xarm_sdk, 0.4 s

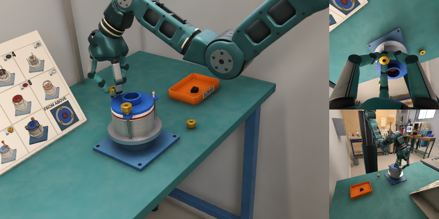R 616 82 1019, 0 0 -100, -84 -54 0, 20, tips 0 -18 151, 16 9 151, -16 9 151. Base. Camera -68 735 1494, 54 -67 -51, -80 -59 -6
arm.set_servo_cartesian([615.9, 82.3, 1018.5, -179.9, 0.1, -57.6])
arm.set_gripper_position(113)
arm.move_thumb(0.0, -17.7, 150.8)
arm.move_index(15.8, 9.1, 151.2)
arm.move_middle(-15.8, 9.1, 151.0)
base.move(0.0, 0.0, 0.0)

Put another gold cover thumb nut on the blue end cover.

arm.set_servo_cartesian([615.5, 83.2, 1020.4, -179.9, 0.1, -57.5])
arm.set_gripper_position(90)
arm.move_thumb(0.0, -17.8, 150.8)
arm.move_index(15.9, 9.2, 151.3)
arm.move_middle(-15.9, 9.2, 151.0)
